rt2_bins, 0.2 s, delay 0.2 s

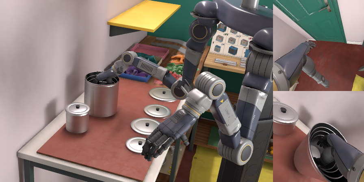R 442 -490 115, 6 1 -100, 89 -46 5, 52, tips 15 13 124, 21 80 125, 4 81 125, -13 81 122, -27 82 109. L 455 301 301, 0 0 -100, -98 -19 0, 96, tips 15 29 113, 21 -123 113, 4 -123 114, -13 -124 111, -29 -119 91. Base. Camera 896 1106 910, -34 -84 -42, -94 33 9

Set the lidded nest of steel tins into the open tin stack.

0 128 128 133 128 128 128 210 128 132 126 128 125 128 128 126 128 128 128 128 128 128 128 128 128 128 128 128 128 0 128 128 128 128 128 128 128 128 128 128 128 128 128 128 128 128 128 128
